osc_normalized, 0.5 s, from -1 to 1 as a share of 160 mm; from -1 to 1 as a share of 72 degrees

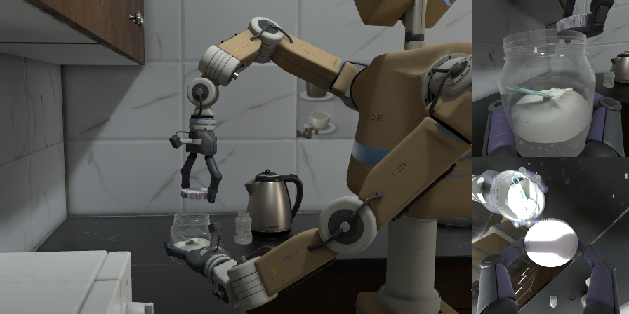R 450 -162 250, 4 2 -100, 59 -81 1, 72, tips 0 -44 146, 0 45 146. L 482 -104 159, 42 -90 14, -91 -42 0, 59, tips 0 41 144, 0 -35 145. Camera 473 1042 485, -9 -99 -12, -100 9 0

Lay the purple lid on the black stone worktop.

[-0.062, -0.321, -0.020, 0.011, -0.020, -0.109, 0.09, 0.000, 0.000, 0.000, 0.000, 0.000, 0.000, -0.091, -0.008, 0.003, 0.000, 0.000, 0.000, 0.31, 0.000, 0.000, 0.000, 0.000, 0.000, 0.000]
